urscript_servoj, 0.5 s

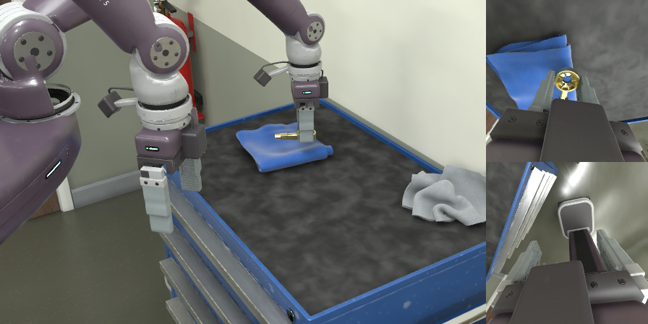R joints -42 31 0 114 0 36 41, 344 64 225, 0 0 -100, 0 -100 0, 94. L joints 49 64 12 59 0 45 -31, 402 584 76, 0 -1 -100, 32 -95 1, 40. Torso joints 931. Camera 685 -619 708, -29 82 -49, 95 30 -6
servoj([-0.7252, 0.5332, 0.0053, 1.9811, 0.0013, 0.6215, 0.7241]) # right
rq_move(0) # right
servoj([0.8593, 1.1156, 0.2100, 1.0309, 0.0083, 0.7907, -0.5441]) # left
rq_move(148) # left
set_torso([0.931])

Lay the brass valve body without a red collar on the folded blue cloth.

servoj([-0.7232, 0.5323, 0.0058, 1.9827, 0.0015, 0.6206, 0.7219]) # right
servoj([0.9399, 1.2401, 0.1782, 0.9187, 0.0021, 0.8079, -0.6236]) # left
rq_move(179) # left
